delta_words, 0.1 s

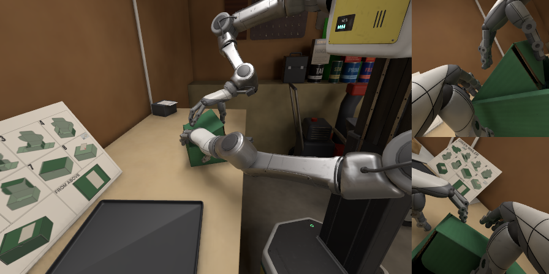R -6 289 720, -25 97 -5, -95 -26 -18, 104, tips 9 -8 133, 25 112 135, 6 113 135, -11 113 132. L -47 346 627, -31 78 54, 61 60 -52, 75, tips 11 -5 134, 25 -97 135, 6 -96 135, -11 -97 131. Camera 1263, -2 43 90, 100 4 0

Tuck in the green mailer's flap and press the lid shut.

R right 2 down 6 tipleft 1 close 2t500502500i500500499m500500500r500499500 L right 2 down 4 tipnear 1 close 15t500500500i500514500m500500500r500500500
